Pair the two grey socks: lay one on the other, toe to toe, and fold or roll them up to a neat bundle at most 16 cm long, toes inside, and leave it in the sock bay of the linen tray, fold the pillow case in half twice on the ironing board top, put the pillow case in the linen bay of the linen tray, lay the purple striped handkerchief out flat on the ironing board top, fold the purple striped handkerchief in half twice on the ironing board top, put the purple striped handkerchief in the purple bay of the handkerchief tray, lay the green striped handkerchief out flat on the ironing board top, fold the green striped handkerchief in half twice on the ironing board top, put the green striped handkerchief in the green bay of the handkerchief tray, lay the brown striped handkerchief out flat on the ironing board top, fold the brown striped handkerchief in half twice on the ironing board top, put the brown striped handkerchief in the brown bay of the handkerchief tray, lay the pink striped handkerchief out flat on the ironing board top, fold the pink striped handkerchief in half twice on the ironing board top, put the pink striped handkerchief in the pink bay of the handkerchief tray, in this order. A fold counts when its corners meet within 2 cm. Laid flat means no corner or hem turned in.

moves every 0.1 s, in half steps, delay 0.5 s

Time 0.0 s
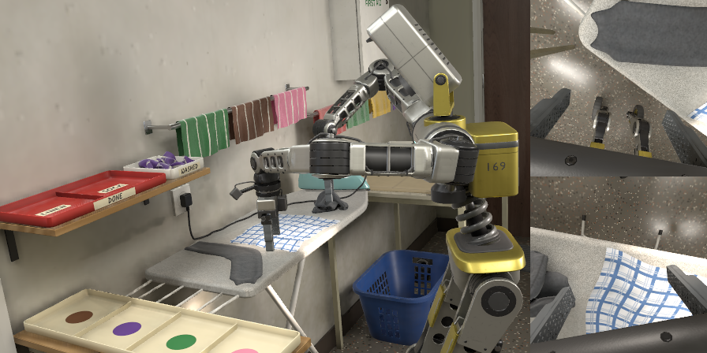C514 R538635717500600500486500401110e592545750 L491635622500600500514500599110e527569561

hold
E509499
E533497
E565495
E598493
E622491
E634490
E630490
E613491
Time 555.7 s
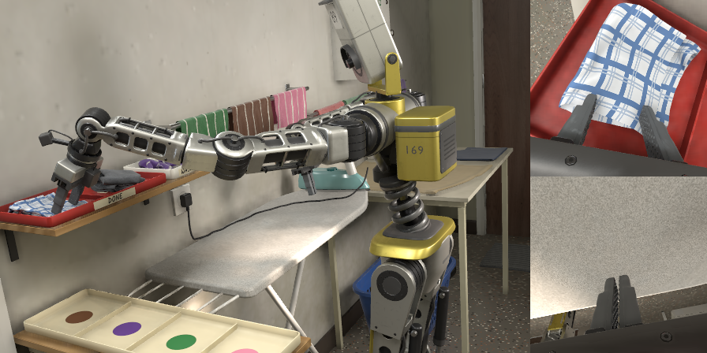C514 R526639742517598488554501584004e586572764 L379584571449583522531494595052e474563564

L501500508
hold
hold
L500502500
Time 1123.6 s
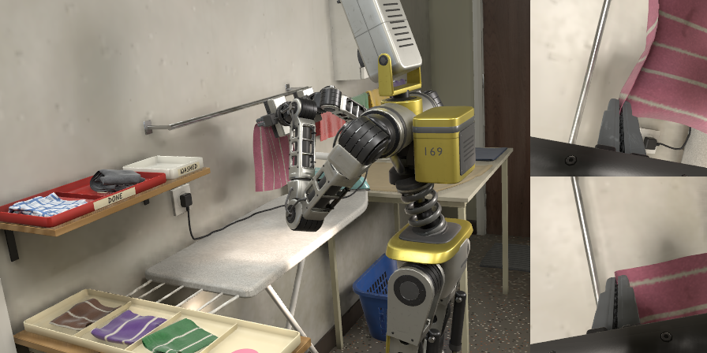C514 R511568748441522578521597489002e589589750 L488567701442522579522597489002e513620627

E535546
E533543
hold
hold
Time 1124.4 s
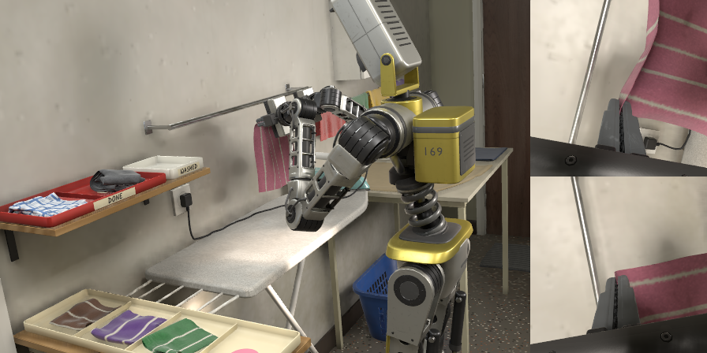C514 R511568748441522577521597489002e589589750 L488567701442522579522597489002e513620627

hold
hold
R494502502499502498500 L491502501499502498500
R487506501498502497500 L482506505498502497500
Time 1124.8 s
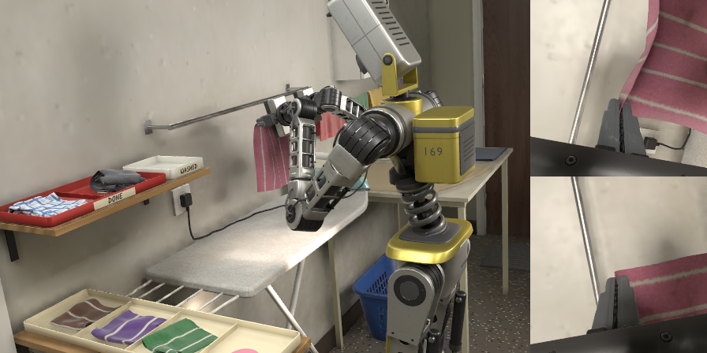C514 R511568748441522577521597489002e589589750 L488567701442522579522597489002e513620627

R481512503498504494500 L474514507497504495500
R480518506497504492500 L469520508497504492500
R477522505496504493500 L467524507497506492500
R476522506496506493500 L467524507496506493500
R474522505496506493500 L467524507496504493500
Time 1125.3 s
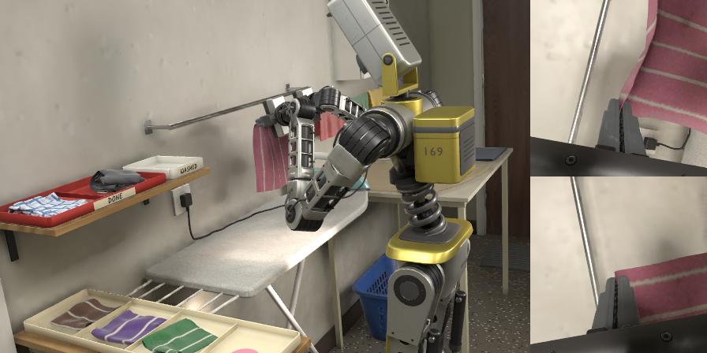C514 R509568748442523578522597488002e588589750 L486568702443523579523596488002e513620627

R475522502497504492500 L466526510497504495500
R474524505497504492500 L467526512496506493500
R476526506496506493500 L468526509496506493500
R477530505496506493500 L468526509496506493500
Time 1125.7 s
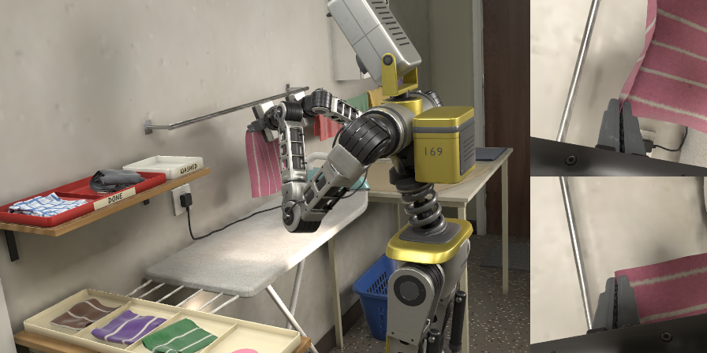C514 R504573749446528579527595484002e583590748 L479573703448529581528595484002e511620624

R476530504496504493500 L467526507497504492500
R476530506496502493500 L469528508496502493500
R471530507496500493500 L469532508496502493500
R471530507495500492500 L469532508496500493500e500500500
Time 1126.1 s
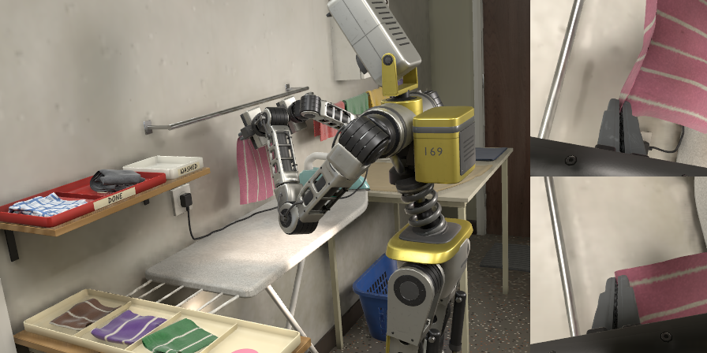C514 R499578751451533581531593481002e578590745 L472578706453533582532593480002e508620622

R471528507495500492500 L471532507496500493500
R473528510496500493500 L473532506496500493500
R476530511497500495500 L471532507496500493500
R475530514 L474532512498500497500
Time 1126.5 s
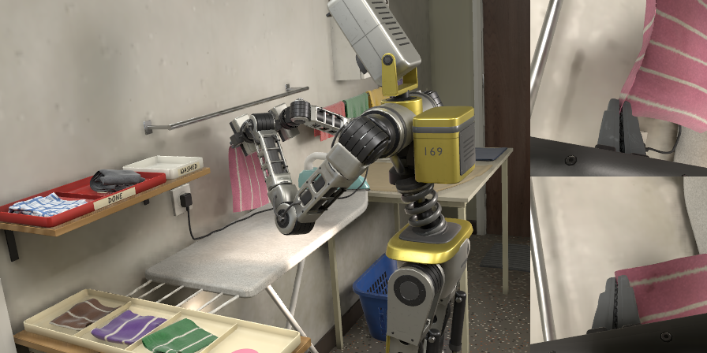C514 R493585752455538581536591477002e574592743 L465585708457538582536590477002e506619620

R474528515 L478528514
R478522510501498502500 L482520512501500502500
R484516505 L485512507502500503500
R492508503501500502500 L492506503
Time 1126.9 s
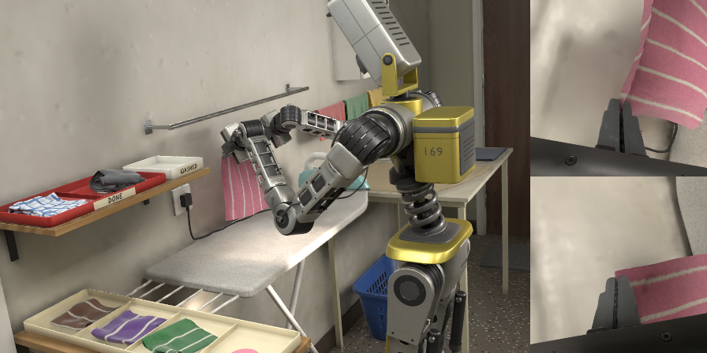C514 R487592754458543580540588474002e571593740 L458592709459543580541587474002e506619620

hold
hold
hold
hold
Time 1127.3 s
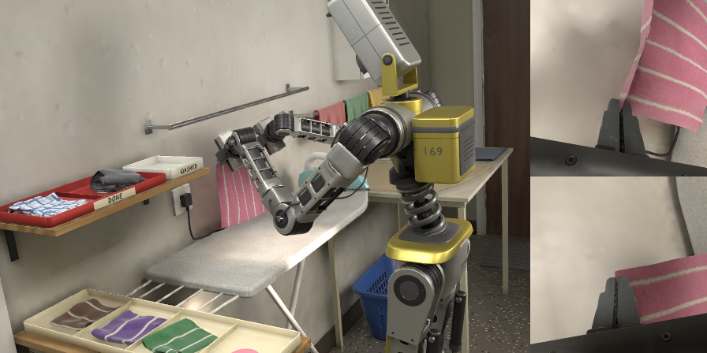C514 R482597756457543579540588475002e570594739 L454597712458542581540588474002e506619619

R501500502 L501500502
hold
R501500502
hold
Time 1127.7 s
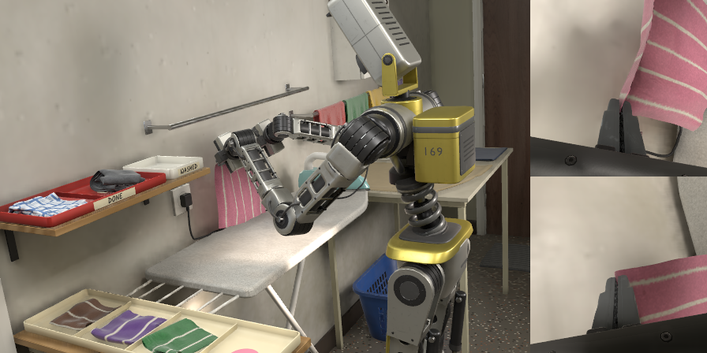C514 R482597756457542580540588475002e570594739 L454597712458542581539588475002e506619619

hold
hold
hold
hold
